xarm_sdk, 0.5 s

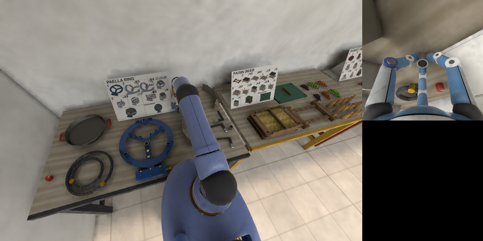R 675 -15 27, 0 0 -100, 90 44 0, 20, tips 0 -19 146, 16 9 146, -15 8 147. Base. Camera 11 133 808, 57 -15 -81, -25 -97 0
arm.set_servo_cartesian([674.7, -14.7, 27.1, 179.9, -0.1, 116.3])
arm.set_gripper_position(118)
arm.move_thumb(0.0, -18.5, 146.1)
arm.move_index(15.9, 8.5, 146.4)
arm.move_middle(-14.8, 8.5, 146.8)
base.move(0.0, 0.0, 0.0)

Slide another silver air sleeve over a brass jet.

arm.set_servo_cartesian([660.9, -6.9, 40.4, 179.8, 0.0, 116.0])
arm.set_gripper_position(22)
arm.move_thumb(0.0, -5.8, 140.3)
arm.move_index(0.2, 0.8, 137.6)
arm.move_middle(1.6, -1.4, 137.3)
base.move(0.0, -0.1, 0.0)
